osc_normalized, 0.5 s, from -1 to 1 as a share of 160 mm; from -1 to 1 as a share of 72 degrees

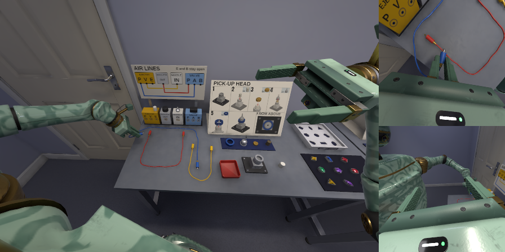R 396 -45 452, -43 90 -7, 89 44 11, 110. L 454 435 75, 33 -31 -89, -68 -73 0, 12. Base. Camera 152 29 570, 65 25 -71, 36 -93 0

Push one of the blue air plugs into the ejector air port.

[0.000, 0.000, 0.000, 0.000, 0.000, 0.000, -1.00, 0.187, 0.063, -0.037, 0.005, 0.003, 0.431, 1.00, 0.000, 0.000, 0.000]
